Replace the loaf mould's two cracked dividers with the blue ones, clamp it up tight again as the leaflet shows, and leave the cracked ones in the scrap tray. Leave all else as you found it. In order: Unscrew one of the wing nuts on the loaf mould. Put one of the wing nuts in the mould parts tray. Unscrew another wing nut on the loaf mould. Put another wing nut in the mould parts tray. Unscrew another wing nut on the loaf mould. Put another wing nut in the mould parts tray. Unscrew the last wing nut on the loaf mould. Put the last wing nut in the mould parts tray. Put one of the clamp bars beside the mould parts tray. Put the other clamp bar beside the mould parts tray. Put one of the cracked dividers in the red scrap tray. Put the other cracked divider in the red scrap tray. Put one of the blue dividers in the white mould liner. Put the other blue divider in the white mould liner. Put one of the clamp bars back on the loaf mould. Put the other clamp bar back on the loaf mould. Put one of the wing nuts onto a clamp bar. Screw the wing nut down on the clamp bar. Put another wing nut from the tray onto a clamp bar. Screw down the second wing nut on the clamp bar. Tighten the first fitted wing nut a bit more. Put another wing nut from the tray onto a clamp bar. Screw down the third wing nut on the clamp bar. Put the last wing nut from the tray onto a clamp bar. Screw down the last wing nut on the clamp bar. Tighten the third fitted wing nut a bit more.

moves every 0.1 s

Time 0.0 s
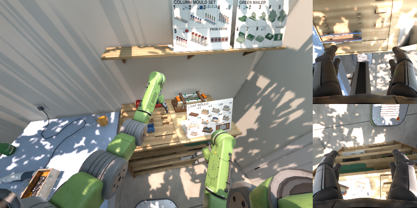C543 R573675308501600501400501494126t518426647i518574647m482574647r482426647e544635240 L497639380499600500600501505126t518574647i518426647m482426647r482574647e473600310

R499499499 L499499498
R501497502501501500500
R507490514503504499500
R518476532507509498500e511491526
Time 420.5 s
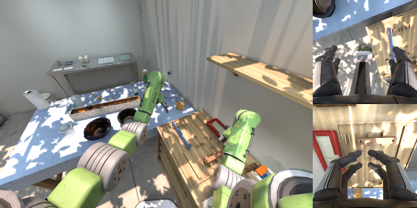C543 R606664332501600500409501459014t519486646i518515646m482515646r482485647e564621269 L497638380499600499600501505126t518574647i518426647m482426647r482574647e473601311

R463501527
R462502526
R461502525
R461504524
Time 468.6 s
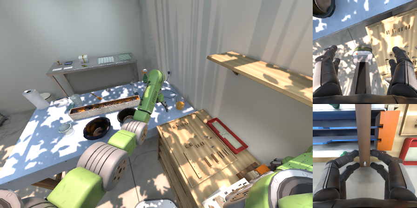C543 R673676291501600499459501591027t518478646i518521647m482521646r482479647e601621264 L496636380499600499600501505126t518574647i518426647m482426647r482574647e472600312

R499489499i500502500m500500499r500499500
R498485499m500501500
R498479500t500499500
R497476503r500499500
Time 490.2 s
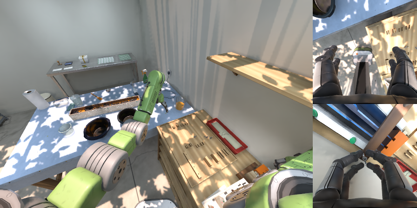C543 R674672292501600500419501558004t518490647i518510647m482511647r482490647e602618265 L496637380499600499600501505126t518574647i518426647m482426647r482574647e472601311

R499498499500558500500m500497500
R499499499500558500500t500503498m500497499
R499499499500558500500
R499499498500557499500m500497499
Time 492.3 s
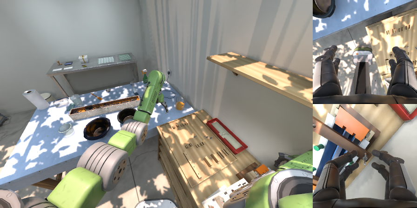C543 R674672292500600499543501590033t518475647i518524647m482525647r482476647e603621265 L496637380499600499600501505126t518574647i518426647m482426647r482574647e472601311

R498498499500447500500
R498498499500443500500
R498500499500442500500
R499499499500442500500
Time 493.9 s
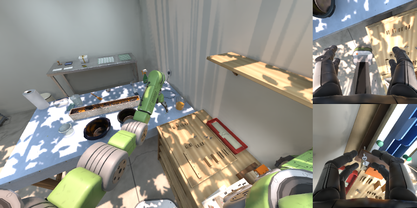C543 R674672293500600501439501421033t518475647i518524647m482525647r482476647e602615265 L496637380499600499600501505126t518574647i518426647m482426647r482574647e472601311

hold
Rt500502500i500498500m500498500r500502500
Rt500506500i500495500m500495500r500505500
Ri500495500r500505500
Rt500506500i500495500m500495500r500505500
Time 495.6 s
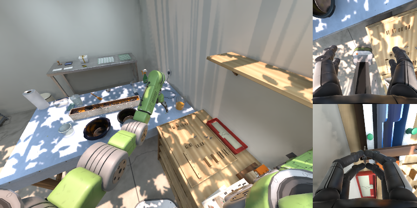C543 R674672292501600501402501479000t518491646i518506645m482508645r482494645e601617264 L496637380499600499600501505126t518574647i518426647m482426647r482574647e472601311

R499498498500558500500i500493497
R498498498500558500500
R498498498500557500500
R498498498500558500500
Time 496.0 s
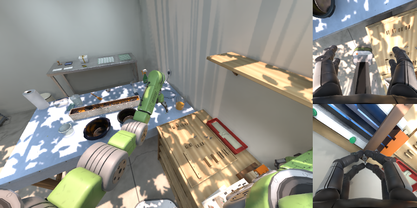C543 R674672292501600500413501549000t518491646i518506645m482508645r482494645e602619264 L496637380499600499600501505126t518574647i518426647m482426647r482574647e472601311

R498498498500558500500
R498498498500557500500
R498498498500557500500
R498498498500558500500
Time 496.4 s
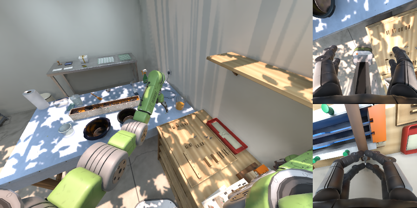C543 R674672292501600499488501599000t518492646i518507645m482509645r482494645e602621265 L496637380499600499600501505126t518574647i518426647m482426647r482574647e472601311

R498498499500558500500
R497498499500554500500
R497498499501547500500
R498498499501530500500
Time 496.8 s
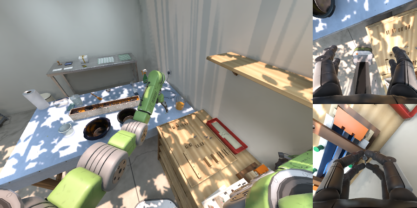C543 R674672292500600499557501582000t518492646i518507645m482509645r482494645e602622265 L496637380499600499600501505126t518574647i518426647m482426647r482574647e472601311

R498498499500513500500
hold
Ri500491496r500507497
Rt500507497i500492496m500491496r500506497
Rt500503499i500497499m500496499r500503499
Rt500499500i500501500m500501500r500499500
Rt500499500i500501500
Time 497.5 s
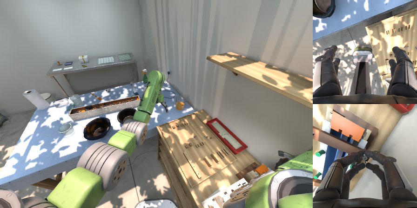C543 R674672292500600499561501579001t518491646i518508645m482510645r482493645e602622265 L496637380499600499600501505126t518574647i518426647m482426647r482574647e472601311

Rt500498500i500502500m500502500r500498500
R498499499t500498500i500502500m500502500r500498500
Rt500495500i500505500m500505500r500495500
Rt500489500i500511501m500511501r500488501
Rt500488500i500513501m500512501r500486501
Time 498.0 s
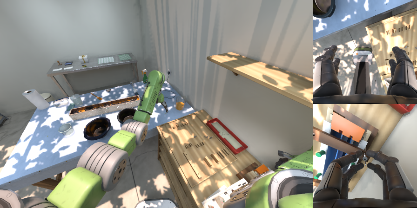C543 R674672292500600499561501579012t518485646i518513645m482515646r482488645e603622265 L496637380499600499600501505126t518574647i518426647m482426647r482574647e472601311

Ri500511501r500488501
Rr500493501
hold
R499499499500499500500m500501500
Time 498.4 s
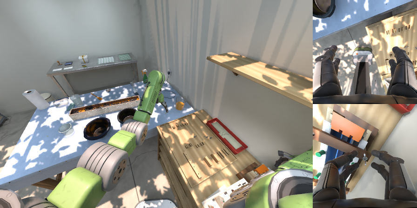C543 R674672292500600499561501579031t518476646i518523646m482524646r482476646e602622265 L496637380499600499600501505126t518574647i518426647m482426647r482574647e472601311

R499499499500485500500i500501500
R499499499500468500500
R498499498500454500500
R498499498500447500500
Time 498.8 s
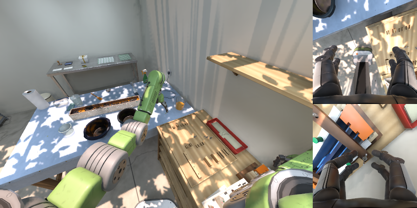C543 R674672292500600499526501597032t518476646i518524646m482524646r482476647e602622265 L496637380499600499600501505126t518574647i518426647m482426647r482574647e472601311

R499498499500443500500
R499498499500443500500
R498499499500443501500
R499499498500442500500
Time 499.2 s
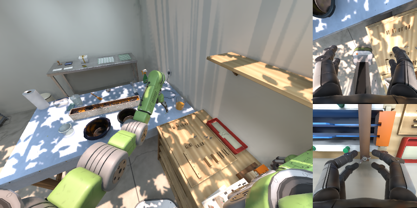C543 R674672292501600499447501585032t518476646i518524646m482524646r482476647e602620265 L496637380499600499600501505126t518574647i518426647m482426647r482574647e472601311

R499498498500442500500e500491500
R498499499500443500500
R498499499500442500500
R498499499500442500500
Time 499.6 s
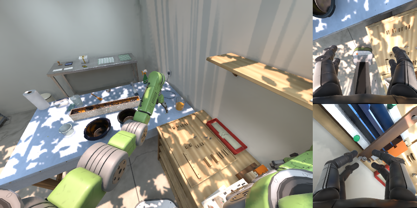C543 R674674292501600500402501517032t518476646i518524646m482524646r482476647e602619265 L496639380499600499600501505126t518574647i518426647m482426647r482574647e472601311

R499498499501442500500
R499499499501443500500
R499499498500447500500
R499498498500454499500
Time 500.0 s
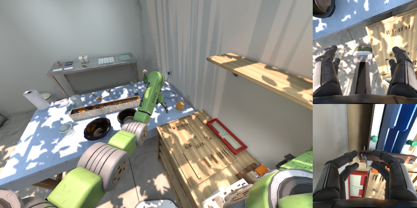C543 R674673292500600501420501440032t518476646i518524646m482524646r482476647e602616265 L496638380499600499600501505126t518574647i518426647m482426647r482574647e472601311

R499498499500470500500
R499499499500487500500
hold
hold
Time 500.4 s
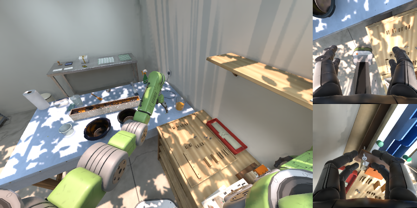C543 R674673293500600501439500421032t518476646i518524646m482524646r482476647e602616265 L496638380499600499600501505126t518574647i518426647m482426647r482574647e472601311

Ri500499500m500499500r500502500
Rt500504500i500495500m500495500r500505500
hold
Ri500495500m500495500r500505500
Rt500504500i500495500m500495500r500505500
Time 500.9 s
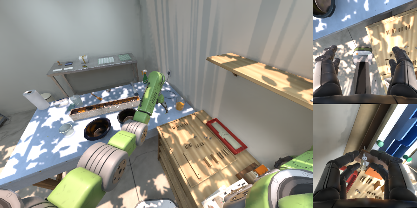C543 R674673293500600501439501421024t518480646i518520646m482520646r482481647e602616265 L496638380499600499600501505126t518574647i518426647m482426647r482574647e472601311

Ri500495500m500495500r500505500
Rt500504501i500495500m500495500r500505500
Rt500504501i500495500m500495500r500505500
Rt500504500i500495500m500495500r500505500
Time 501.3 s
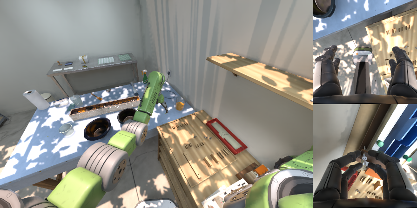C543 R674673293500600501439501421014t518484647i518514646m482514647r482486647e602616265 L496638380499600499600501505126t518574647i518426647m482426647r482574647e472601311

Rt500506500i500495500m500495500r500504500
Rt500503499i500497499m500497499r500504499
Rt500501500i500499500m500499500r500501500
R498498499500501500500t500502499i500498499m500498499r500503499
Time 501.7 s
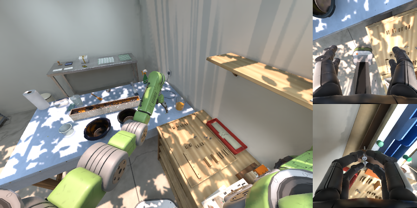C543 R674673293500600501439501421005t518489646i518510646m482510646r482491646e602616265 L496638380499600499600501505126t518574647i518426647m482426647r482574647e472601311

R499498499500514500500t500505498i500493497m500493497r500507497
R499499499500531500500t501500500i500500501m500500501r500501500
R499499498500546500500t500503499i500497499m500496499r500504499
R499499498500554499500t500506498i500494498m500491497r500508497
